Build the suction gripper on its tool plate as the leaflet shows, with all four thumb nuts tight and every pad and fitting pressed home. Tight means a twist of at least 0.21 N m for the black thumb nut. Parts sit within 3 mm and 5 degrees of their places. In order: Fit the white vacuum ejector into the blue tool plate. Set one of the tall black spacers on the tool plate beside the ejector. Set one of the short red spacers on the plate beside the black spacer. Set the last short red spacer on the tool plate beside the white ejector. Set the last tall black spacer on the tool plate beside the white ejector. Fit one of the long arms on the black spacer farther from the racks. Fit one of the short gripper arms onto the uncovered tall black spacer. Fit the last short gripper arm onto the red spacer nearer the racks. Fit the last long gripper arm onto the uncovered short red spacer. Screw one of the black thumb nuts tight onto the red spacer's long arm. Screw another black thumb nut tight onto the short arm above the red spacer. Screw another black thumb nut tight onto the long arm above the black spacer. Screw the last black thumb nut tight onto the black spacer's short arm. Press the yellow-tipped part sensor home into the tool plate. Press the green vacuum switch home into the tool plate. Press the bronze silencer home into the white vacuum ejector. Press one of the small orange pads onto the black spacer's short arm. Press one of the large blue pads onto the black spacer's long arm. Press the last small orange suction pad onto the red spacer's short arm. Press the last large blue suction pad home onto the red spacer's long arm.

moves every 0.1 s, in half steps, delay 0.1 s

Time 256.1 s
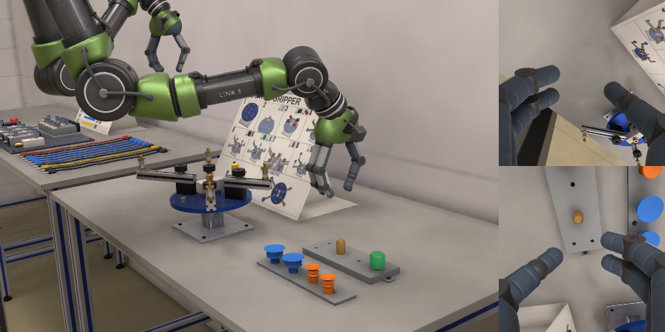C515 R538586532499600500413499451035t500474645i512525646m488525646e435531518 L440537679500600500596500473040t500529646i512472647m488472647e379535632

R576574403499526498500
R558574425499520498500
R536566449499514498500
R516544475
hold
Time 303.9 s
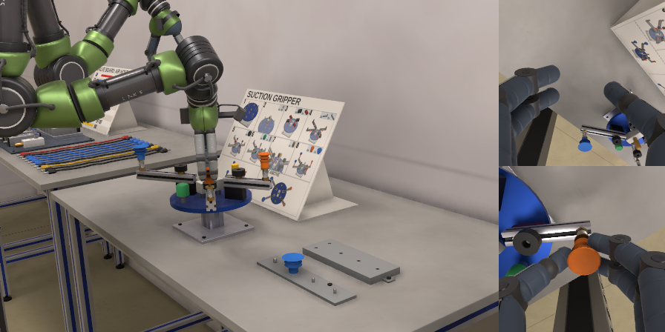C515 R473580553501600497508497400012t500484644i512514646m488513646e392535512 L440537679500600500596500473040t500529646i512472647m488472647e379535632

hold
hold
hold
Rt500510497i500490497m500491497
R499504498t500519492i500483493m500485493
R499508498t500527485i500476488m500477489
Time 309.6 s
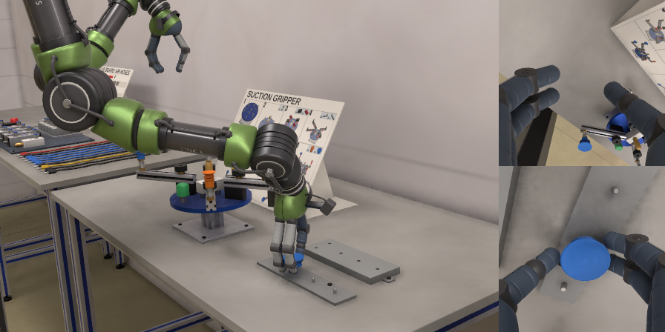C515 R513616520499600500457500410038t500472646i512527647m488527646e424534514 L440537679500600500596500473040t500529646i512472647m488472647e379535632

Rt500505500i500495500m500495500
Rt500505500i500495500m500495500
Rt500505500i500498500m500500501
Rt500501500m500499500
Rt500505498i500496498m500496498
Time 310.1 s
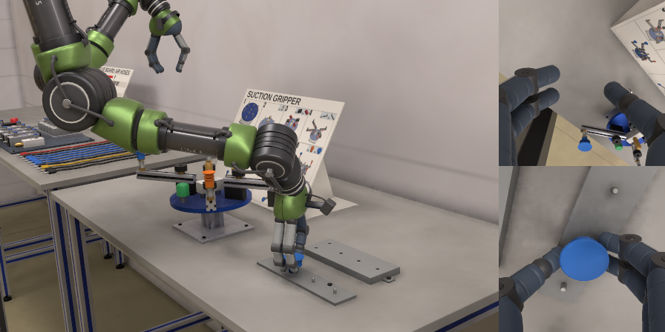C515 R513616520500600500457500410028t500478646i512522647m488523647e424534514 L440537679500600500596500473040t500529646i512472647m488472647e379535632

Rt500508496i500492497m500492497
Rt500510496i500491497m500491497
R498492500
R498482500i500491498
R498466500
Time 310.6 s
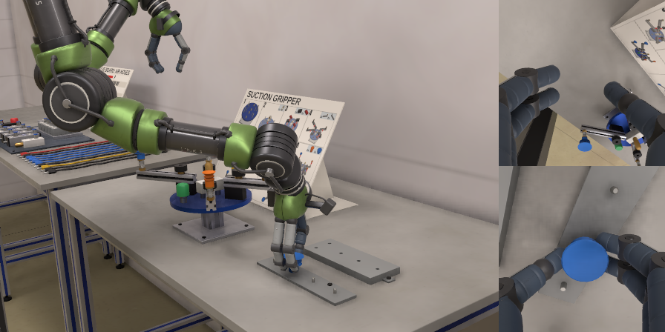C515 R513615520499600500457500410024t500480644i512521646m488521646e424534514 L440537679500600500596500473040t500529646i512472647m488472647e379535632

R498446501m500492498
R496418507500498500500
R492384517
R484364533500498500500
R475360554500496500500
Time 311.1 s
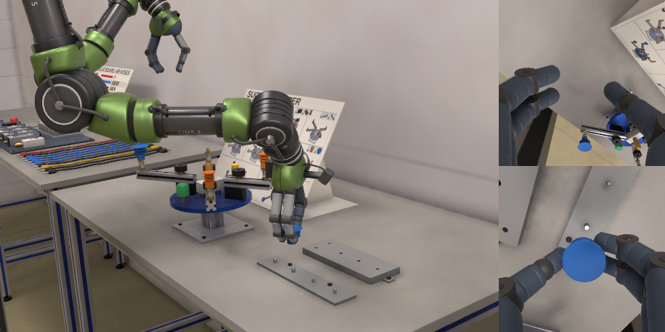C515 R513599521500600500458500409022t500480644i512519646m488520646e420535514 L440537679500600500596500473040t500529646i512472647m488472647e379535632

R467372579500494502500
R457388599500494502500
R451408616500492502500
R445428629500492502500
R442446636500490502500
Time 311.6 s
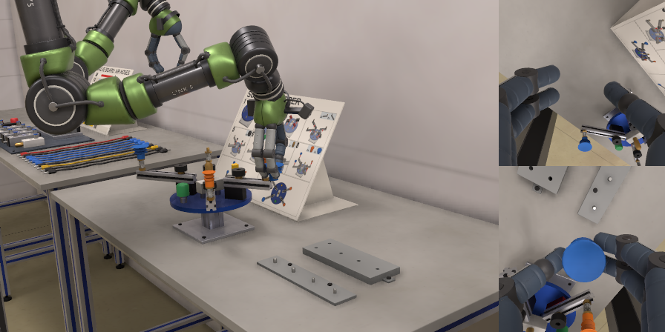C515 R505574541500600499461499408022t500480644i512519646m488520646e414536516 L440537679500600500596500473040t500529646i512472647m488472647e379535632

R440460642502490500500
R440474644502490500500
R439484646502492500500
R438494646501490502500
R438500646502490500500
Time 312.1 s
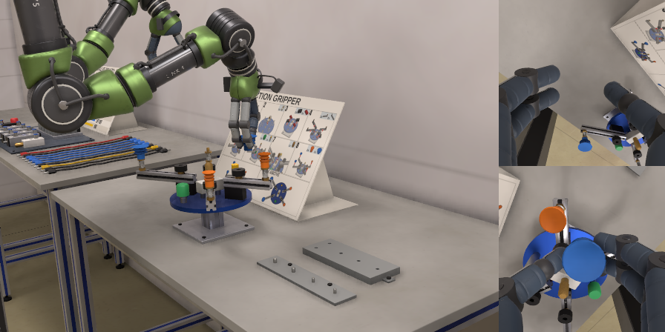C515 R492567571500600498468498405022t500480644i512519646m488520646e412536519 L440537679500600500596500473040t500529646i512472647m488472647e379535632

R438508646502490500500
R439512646502490500500
R439518646502490500500
R439522646502490500500
R439526646502490500500
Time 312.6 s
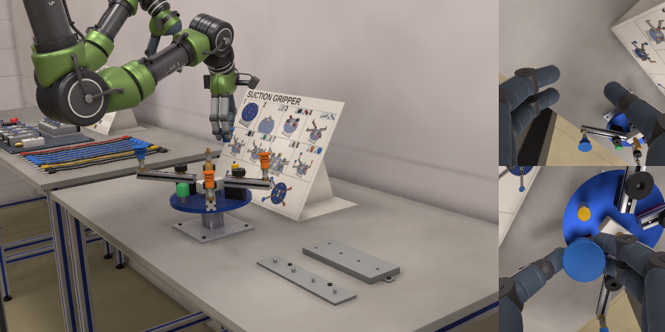C515 R480570603499600498475498403022t500480644i512519646m488519646e416535526 L440537679500600500596500473040t500529646i512472647m488472647e379535632

R440530644500490500500
R445530631500492500500
R455526607502494500500
R467518570502496500500
R484510535
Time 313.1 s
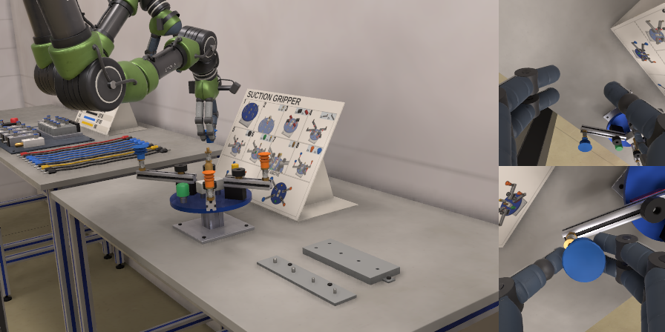C515 R468576631499600497481497402022t500480644i512519646m488519646e421531541 L440537679500600500596500473040t500529646i512472647m488472647e379535632

hold
hold
R499498498502500500500
hold
R499500498
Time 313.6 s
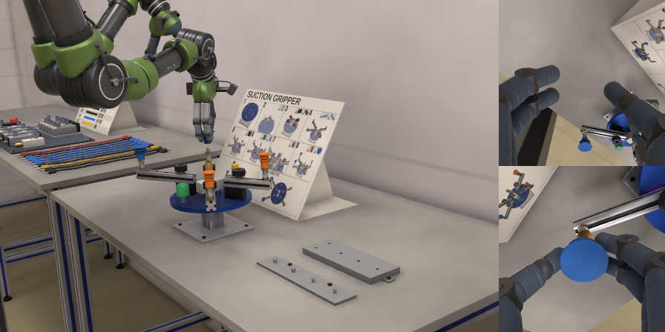C515 R467577634499600498482497402024t500479644i512520646m488520646e422530544 L440537679500600500596500473040t500529646i512472647m488472647e379535632

R499504496
R497508495502500500500
R497510493
R497512493
R497512493
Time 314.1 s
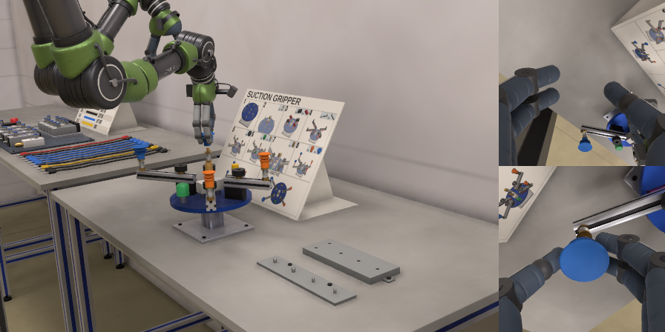C515 R467578634499600498482498402025t500479645i512520647m488521646e421531543 L440537679500600500596500473040t500529646i512472647m488472647e379535632

R499512496
R499512498
R499512498
hold
hold
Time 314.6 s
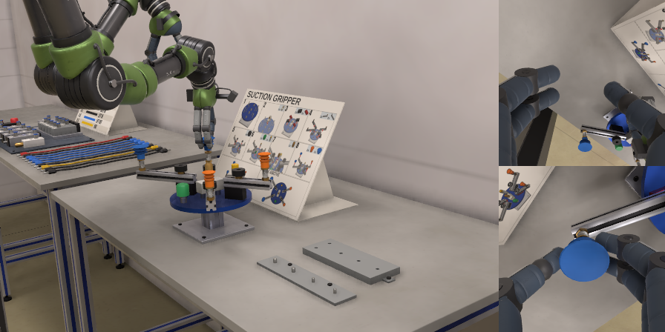C515 R467581634499600498482498402025t500479645i512521647m488521646e421531542 L440537679500600500596500473040t500529646i512472647m488472647e379535632

hold
R499500498t500510497i500491497m500491497
R499504498t500519493i500484494m500484494
R499508498t500529487i500476490m500476490
R499510498t500529486m500476490
R497514497
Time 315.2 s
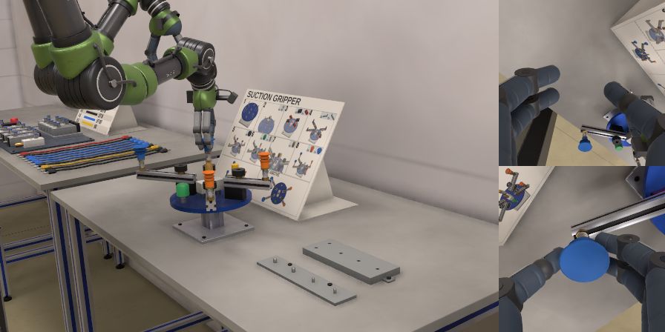C515 R467582634499600499482498402024t500480644i512520646m488520646e421531542 L440537679500600500596500473040t500529646i512472647m488472647e379535632

R497520497t500528487i500476490
R497524497
R497528497
R497528497t500528486i500476491
R497524495
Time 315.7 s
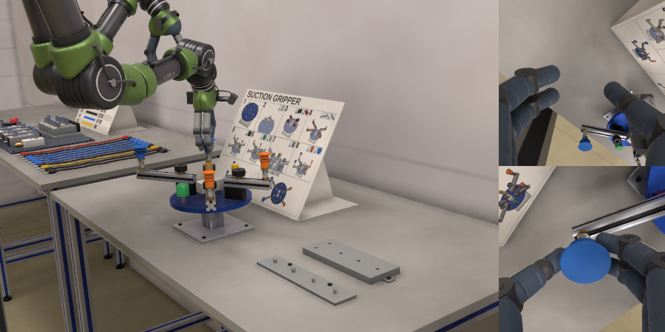C515 R467582634499600499482499402023t500481644i512521646m488521645e421531543 L440537679500600500596500473040t500529646i512472647m488472647e379535632

R497518495
R497506495i500478491m500478492
R499482496t500523489i500483494m500490497
R497478493t500522489i500483493
R499474496m500489496
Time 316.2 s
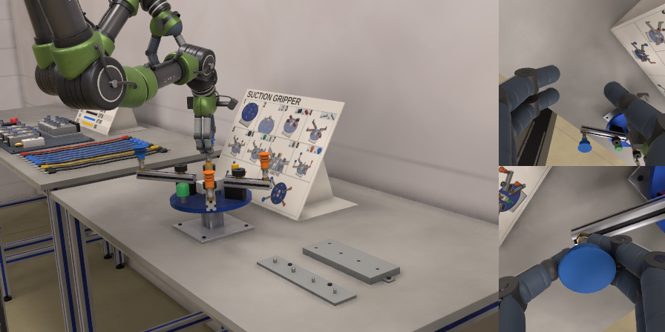C515 R467586634498600498482497402007t500487642i512513644m488510643e421531542 L440537680500600499596500473040t500529646i512472647m488472647e379535633

R499472496m500486493
Rt500522489i500480492m500485493
hold
R500498500
hold
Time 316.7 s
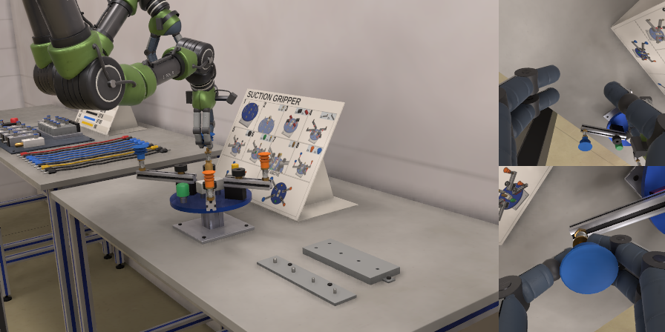C515 R466582633499600499482498402005t500489642i512513645m488510643e421531542 L440537679500600500596500473040t500529646i512472647m488472647e379535632

hold
hold
hold
hold
R499498494
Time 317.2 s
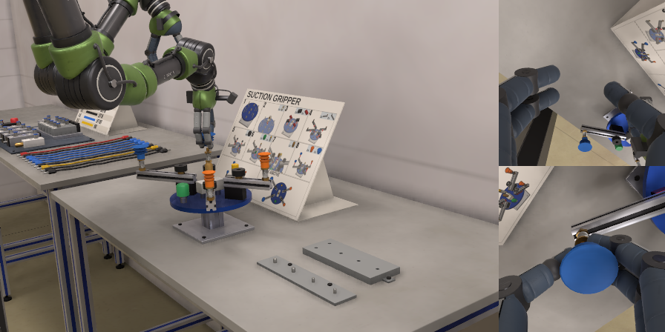C515 R466582634499600499482498402005t500489642i512513645m488510643e421531542 L440537679500600500596500473040t500529646i512472647m488472647e379535632

hold
R499498496i500479490
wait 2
R499500498t500525485i500476488m500482491
R499504498t500526484i500475487m500481491
R499510498
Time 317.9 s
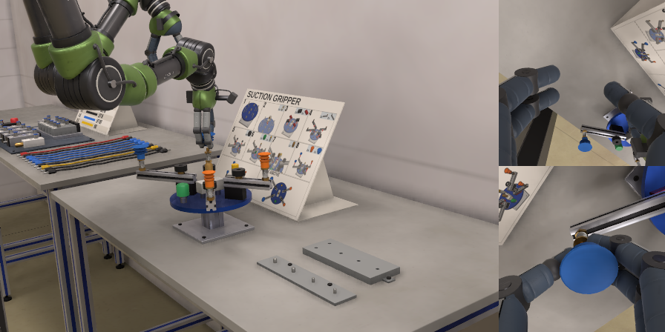C515 R467582634499600499482498402005t500489642i512513645m488510643e421531542 L440537679500600500596500473040t500529646i512472647m488472647e379535632

R499512498
R499514498
R499512496
R497514495
R497518495
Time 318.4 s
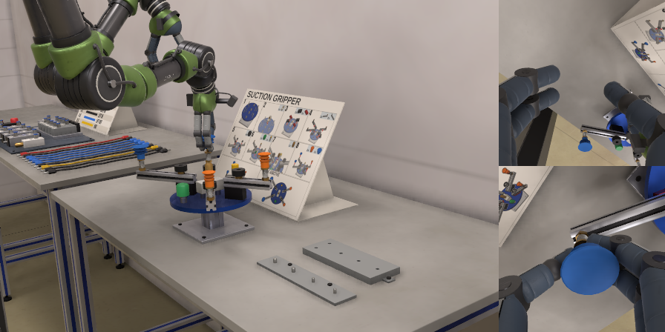C515 R467584634499600499482499402004t500490641i512513644m488510643e421531542 L440537679500600500596500473040t500529646i512472647m488472647e379535632

R499522496
hold
R497516495i500477489
R497510495
R497504495
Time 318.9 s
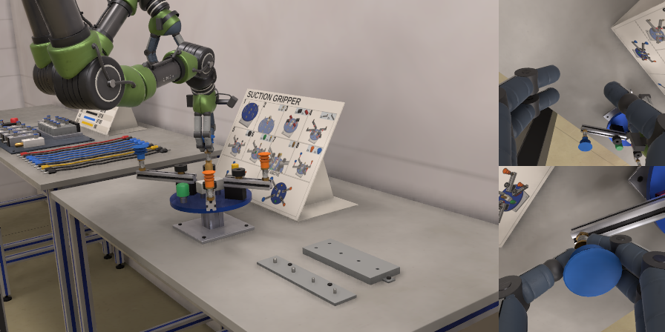C515 R467584634499600499482499402004t500491640i512513644m488510643e421531542 L440537679500600500596500473040t500529646i512472647m488472647e379535632

R497500495
R497496495
R497492495
R497488495
R497486495
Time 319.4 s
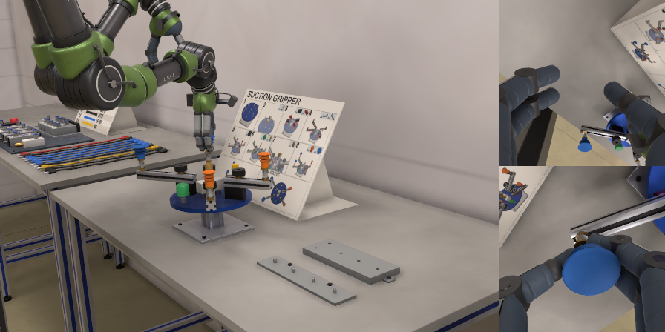C515 R467584634499600499482498402004t500491641i512513645m488510644e421531542 L440537679500600500596500473040t500529646i512472647m488472647e379535632

hold
hold
hold
hold
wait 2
R500498498
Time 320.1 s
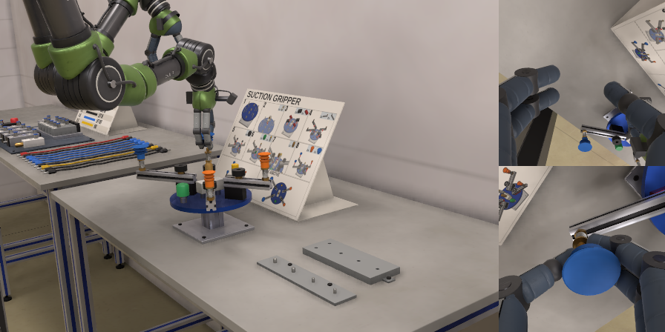C515 R466582633499600499482498402004t500491641i512513645m488510644e421531542 L440537679500600500596500473040t500529646i512472647m488472647e379535632

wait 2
R500500502498500500500
R499504504492500498500
R500506508486500497500
R501508506486500497500
R499510504
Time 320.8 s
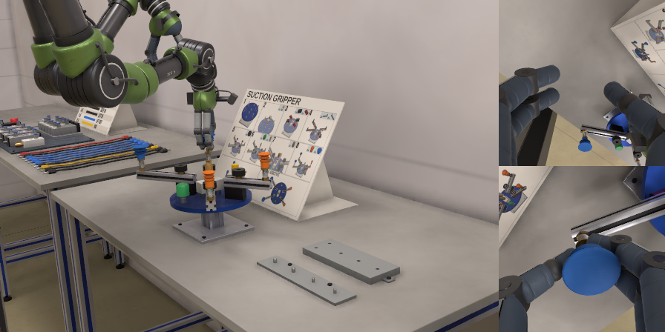C515 R467583635500600493482494402004t500491641i512513645m488510644e422530544 L440537679500600500596500473040t500529646i512472647m488472647e379535632

R498512500
R499510498
R499498496
hold
hold
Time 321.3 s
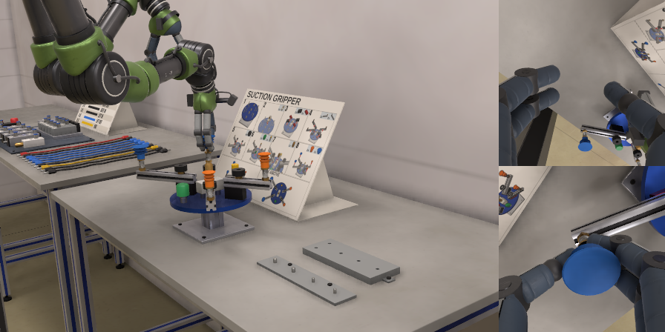C515 R467584635500600491482491402004t500491641i512513645m488510644e422529547 L440537679500600500596500473040t500529646i512472647m488472647e379535632

hold
hold
hold
R497498497
R497496497
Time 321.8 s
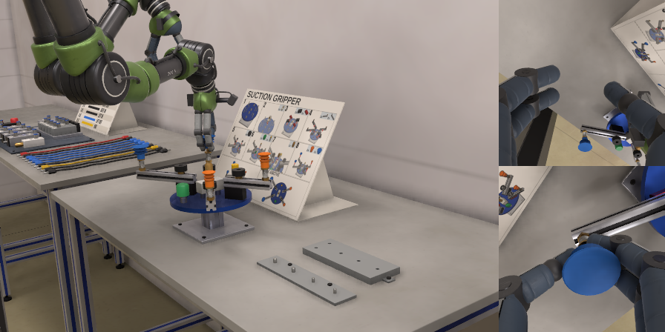C515 R467584635500600491482491402004t500491641i512513645m488510644e422529547 L440537679500600500596500473040t500529646i512472647m488472647e379535632

R495496497
R495500495
R497506495
R499508498
R499508498
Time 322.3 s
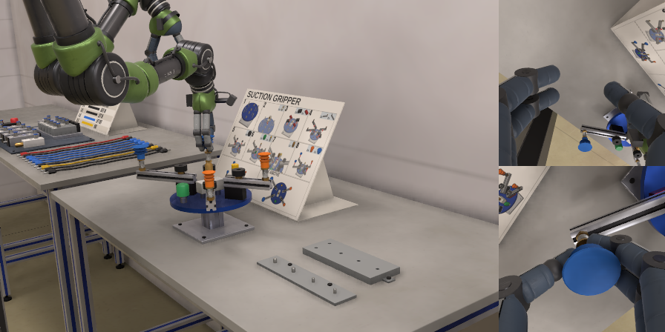C515 R466584635500600491482491402004t500491641i512513645m488510644e422530546 L440537679500600500596500473040t500529646i512472647m488472647e379535632

hold
hold
hold
hold
Rt500517491i500484493m500486494
Rt500504498i500496499m500497499
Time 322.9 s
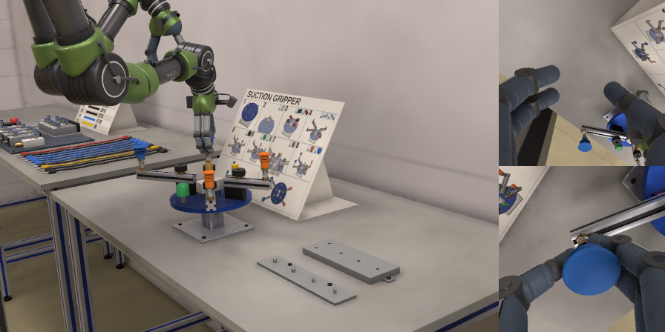C515 R466585635500600491482491402004t500491641i512513645m488510644e422530546 L440537679500600500596500473040t500529646i512472647m488472647e379535632

Rt500499500i500501500m500501500
Rt500498500i500502500m500502500
R499498498t500497500i500503500m500503500
Rt500495501i500505500m500507501
Rt500487503i500510501m500513502
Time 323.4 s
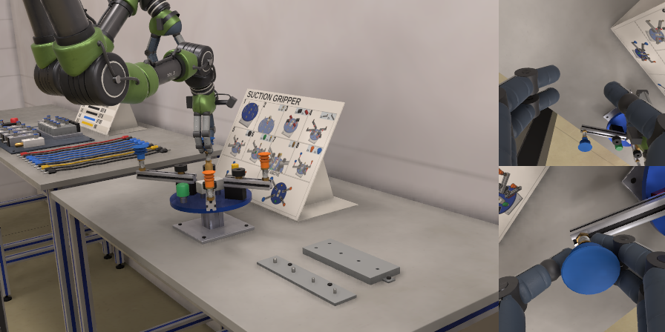C515 R466585635500600491482491402011t500487641i512517645m488513644e422530546 L440537679500600500596500473040t500529646i512472647m488472647e379535632

Ri500510501
Rt500490503i500506501
hold
R499496498502498500500t500495501i500503501m500504501
R499488496506498499500
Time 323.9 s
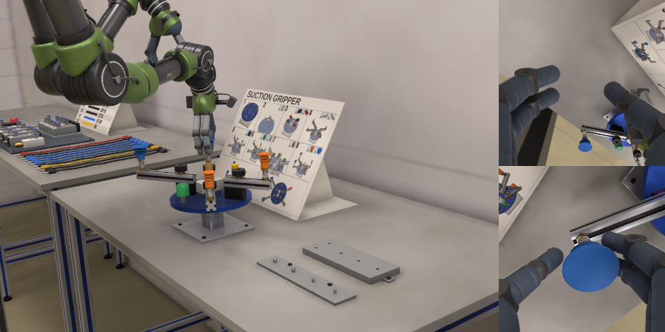C515 R466585635500600491482491402035t500474645i512526646m488525646e422530546 L440537679500600500596500473040t500529646i512472647m488472647e379535632

R500480492512500501500i500502500
R500472490514500501500
R500472490514500501500
hold
hold
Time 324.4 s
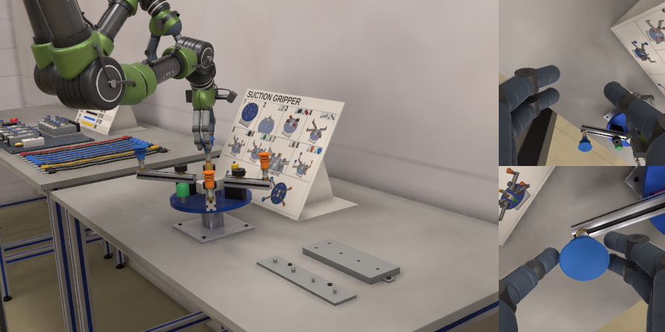C515 R467581634500600499482499402040t500471645i512528647m488528647e421531542 L440537679500600500596500473040t500529646i512472647m488472647e379535632

hold
hold
R498500500500500498500t500505500i500495500m500495500
hold
R499500498m500495500
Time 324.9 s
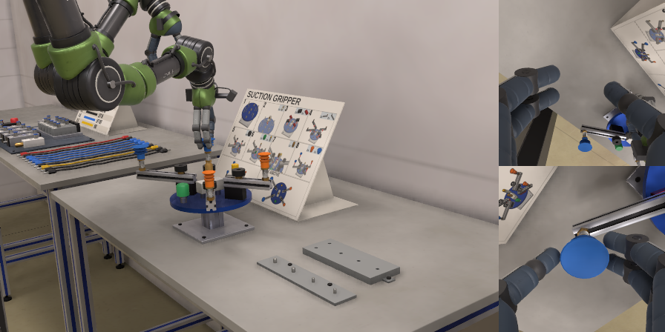C515 R467581634500600500482500402037t500473645i512526646m488526647e420531542 L440537679500600499596500473040t500529646i512472647m488472647e379535632

Rt500504500i500495500m500495500
Rt500504500i500495500m500495500
Rt500504500i500495500m500495500
Rt500505499i500496499m500496499
Rt500516493i500487495m500487495
Rt500527487i500479491m500478491
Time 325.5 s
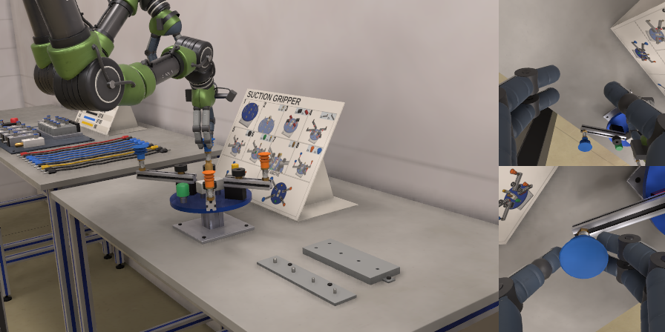C515 R467581634500600500482500402027t500477646i512522647m488521647e420531542 L440537679500600500596500473040t500529646i512472647m488472647e379535632

Rt500529485i500476490m500476489
Ri500476490m500475489
Rt500527487i500475490
R499500498
R499506498
R499510498
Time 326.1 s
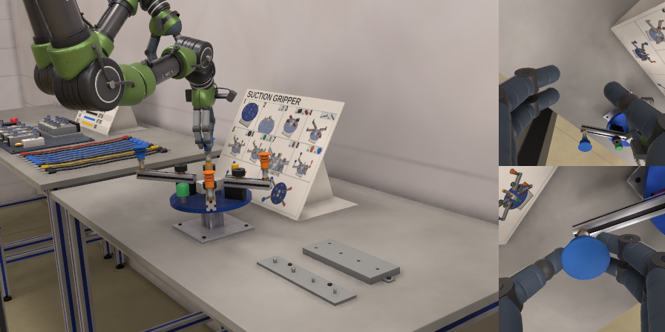C515 R467581634500600500482500402023t500481644i512521646m488520646e420531542 L440537679500600500596500473040t500529646i512472647m488472647e379535632

R499514498
R499518498
R499522498
R499526496
hold
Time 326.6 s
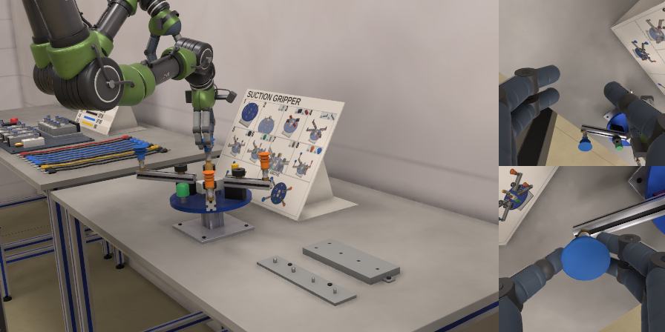C515 R467581634501600500482500402023t500481643i512521646m488520646e421531542 L440537679500600500596500473040t500529646i512472647m488472647e379535632

R499518498
R497514497
R497508497
R497504497
R499500498
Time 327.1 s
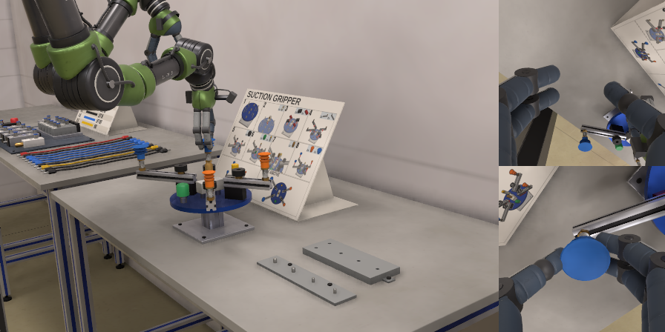C515 R467582634501600500482500402023t500481643i512521646m488520646e421531542 L440537679500600500596500473040t500529646i512472647m488472647e379535632

R497496497
R497494497
hold
hold
hold
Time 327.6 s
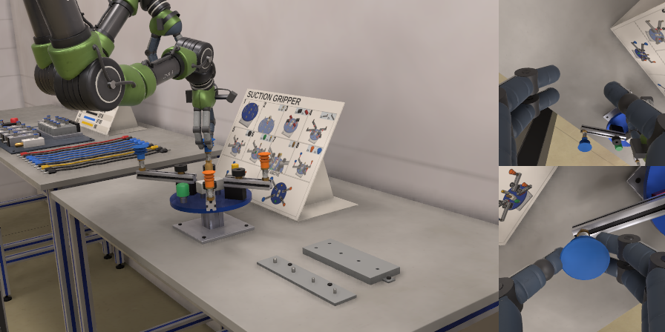C515 R467581634500600500482500402023t500481644i512520646m488520646e420531542 L440537679500600500596500473040t500529646i512472647m488472647e379535632

R499496498t500515494i500488496m500487496
Rt500501500i500499500m500499500
Rt500499500i500501500m500501500
R499492498t500498500i500502500m500503500
R499480498t500497500i500503500m500503500
R497460493t500492500i500508500m500508500
R488424479t500489500i500510499m500508500
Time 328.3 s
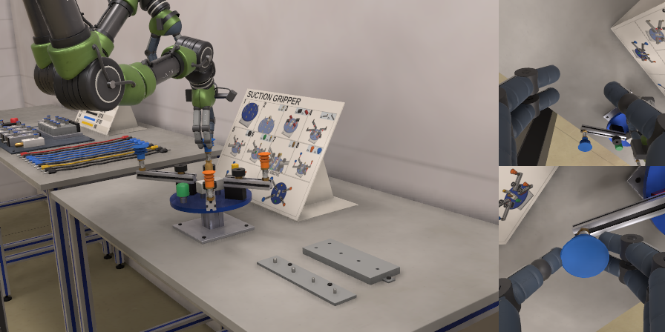C515 R467580634500600500482500402030t500477644i512524647m488523646e420531542 L440537679500600500596500473040t500529646i512472647m488472647e379535632

R478390460t500493500i500506499m500504500
R467376437t500489501i500510500m500510500
R462376425t500485501i500515500m500516500
R463394428t500486500m500516500
R470418442t500491500i500509500
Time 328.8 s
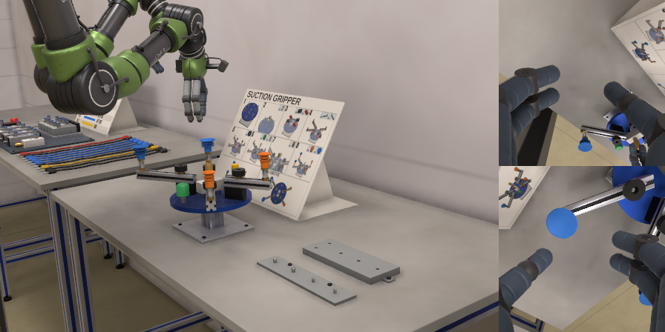C515 R462559626501600501482501402059t500461645i512538646m488536647e418533537 L440537679500600499596500473040t500529646i512472647m488472647e379535632

R482452463t500496500
hold
hold
hold
hold
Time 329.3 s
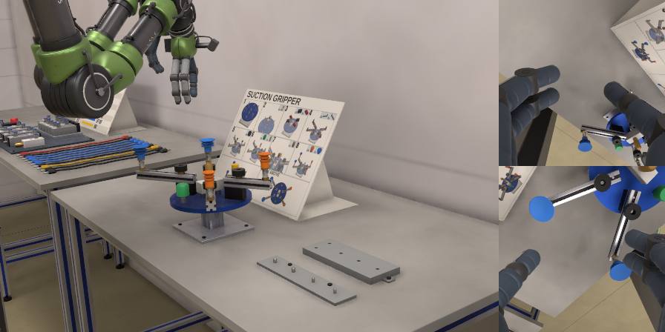C515 R459548618500600500482501402078t500452646i512546646m488547647e417534535 L440537679500600500596500473040t500529646i512472647m488472647e379535632

hold
hold
hold
hold
hold
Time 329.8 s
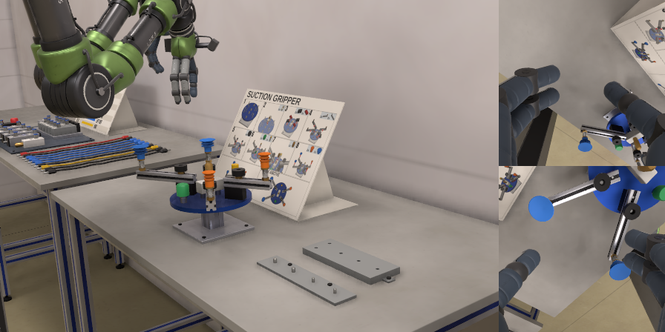C515 R458548618500600500482500402078t500452646i512546646m488547647e417534535 L440537679500600500596500473040t500529646i512472647m488472647e379535632

hold
hold
hold
hold
hold
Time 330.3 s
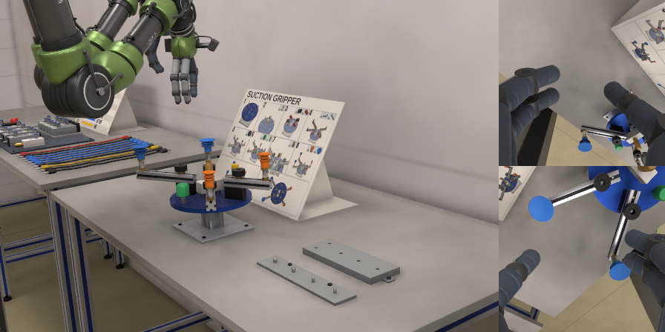C515 R459548618500600500482500402078t500452646i512546646m488547647e417534535 L440537679500600500596500473040t500529646i512472647m488472647e379535632

done
